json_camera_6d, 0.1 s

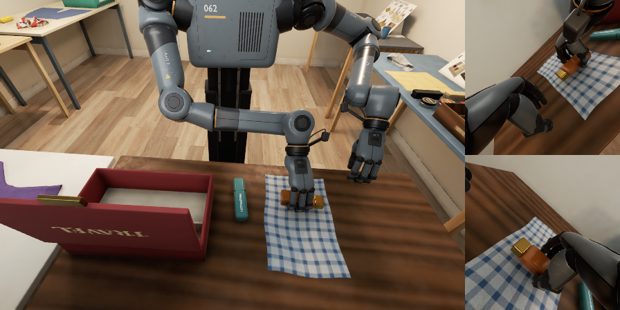R 195 127 661, -3 73 68, 4 68 -73, 41, tips 17 21 123, 27 81 125, 6 77 124, -15 75 121. L 368 49 681, -4 72 69, 25 -66 70, 32, tips 17 -23 124, 26 -71 125, 6 -71 125, -15 -71 121. Base. Camera 582, 3 -73 -69
{"right": {"position": [0.195, 0.127, 0.661], "rotation": [0.999, -0.008, 0.046, 0.039, 0.685, -0.728], "gripper": 0.041, "thumb": [0.017, 0.021, 0.123], "index": [0.027, 0.081, 0.125], "middle": [0.006, 0.077, 0.124], "ring": [-0.015, 0.075, 0.121]}, "left": {"position": [0.368, 0.049, 0.681], "rotation": [-0.966, -0.202, 0.158, 0.254, -0.664, 0.704], "gripper": 0.032, "thumb": [0.017, -0.023, 0.124], "index": [0.026, -0.071, 0.125], "middle": [0.006, -0.071, 0.125], "ring": [-0.015, -0.071, 0.121]}, "base": [0.000, 0.000, 0.000]}

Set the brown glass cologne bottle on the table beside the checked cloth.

{"right": {"position": [0.194, 0.136, 0.670], "rotation": [0.999, -0.010, 0.044, 0.039, 0.684, -0.729], "gripper": 0.027, "thumb": [0.017, 0.039, 0.119], "index": [0.028, 0.076, 0.124], "middle": [0.006, 0.065, 0.122], "ring": [-0.016, 0.074, 0.121]}, "left": {"position": [0.368, 0.049, 0.681], "rotation": [-0.966, -0.202, 0.158, 0.254, -0.664, 0.704], "gripper": 0.032, "thumb": [0.017, -0.022, 0.124], "index": [0.026, -0.071, 0.125], "middle": [0.006, -0.070, 0.124], "ring": [-0.015, -0.071, 0.121]}, "base": [0.000, 0.000, 0.000]}
